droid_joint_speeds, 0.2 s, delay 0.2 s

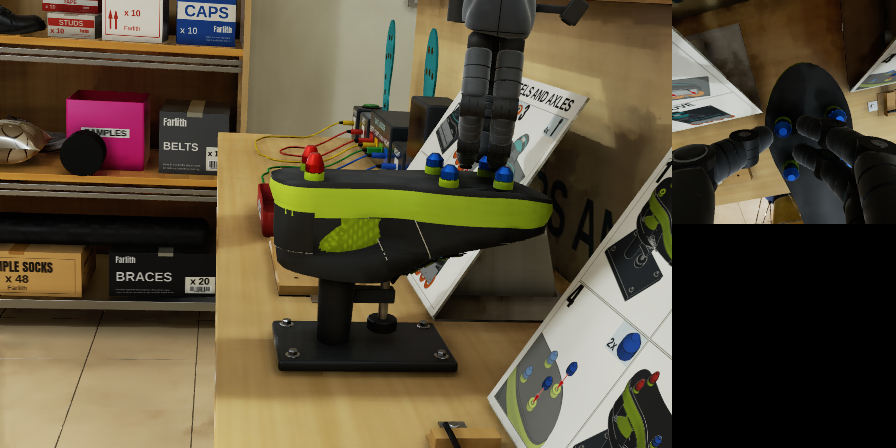R joints 147 19 -129 94 -73 52 -100, 746 -113 216, 0 0 -100, -28 -96 0, 20, tips 0 -22 177, 15 21 178, -15 20 178. Torso joints 326. Base. Camera 473 -968 359, 14 96 -26, 99 -13 7

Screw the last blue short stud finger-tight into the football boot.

[0.07, -0.05, -0.03, -0.08, -0.08, 0.10, -0.11, 0.87, 0.000, 0.000, 0.000, 0.000, 0.000, 0.000, 0.000, 0.000, 0.000, 0.000, 0.000, 0.000, 0.00]
